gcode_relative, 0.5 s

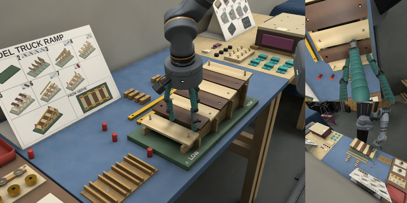R 438 201 75, -7 -19 -98, -98 -16 10, 75. Base. Camera 282 962 572, 28 -82 -50, -94 -33 0

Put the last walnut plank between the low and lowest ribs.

G91 G1 X-1.1 Y-0.3 Z-5.0 A0.0 B0.0 C-0.5 S66.2
